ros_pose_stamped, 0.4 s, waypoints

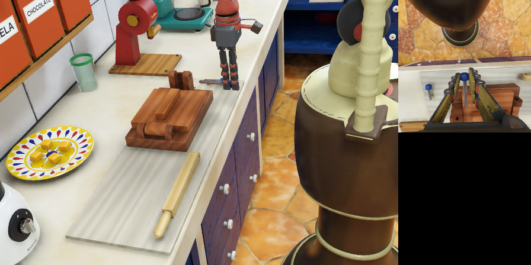R 359 112 120, 0 1 -100, -20 98 1, 22. Camera -206 1177 800, 45 -68 -58, -87 -48 -11
pose: {position: {x: 0.3588, y: 0.1121, z: 0.1201}, orientation: {x: 0.102, y: -0.995, z: -0.006, w: 0.001}}
gripper: {position: 0.0221}

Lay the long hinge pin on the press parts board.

pose: {position: {x: 0.4040, y: 0.0275, z: 0.1085}, orientation: {x: 0.107, y: -0.994, z: -0.001, w: 0.002}}
gripper: {position: 0.0000}
